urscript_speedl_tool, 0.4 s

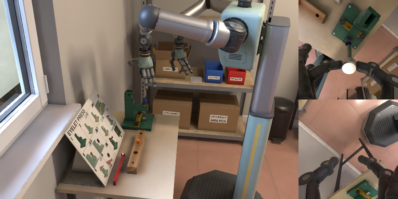R 193 741 1828, 0 100 0, 68 0 -74, 39, tips 0 -29 145, 23 102 129, 0 27 147, -23 102 129. L -13 676 1497, 2 100 -1, -39 1 92, 22, tips 0 22 129, 23 -78 145, 0 -17 130, -23 -78 145. Base. Camera 944, 1 47 88, 100 -1 0

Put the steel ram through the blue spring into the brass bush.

speedl(in_tool([0.000, 0.000, 0.000, 0.00, 0.00, 0.00]), a=5) # right
rq_move(177) # right
set_thumb([0.000, 0.000, 0.000]) # right
set_index([0.000, 0.000, 0.000]) # right
set_middle([0.000, 0.000, 0.000]) # right
set_ring([0.000, 0.000, 0.000]) # right
speedl(in_tool([0.001, -0.001, 0.021, -0.01, 0.01, 0.00]), a=5) # left
rq_move(240) # left
set_thumb([0.000, 0.000, 0.000]) # left
set_index([0.000, 0.000, 0.000]) # left
set_middle([0.000, 0.000, 0.000]) # left
set_ring([0.000, 0.000, 0.000]) # left
set_base([0.000, 0.000, 0.000])
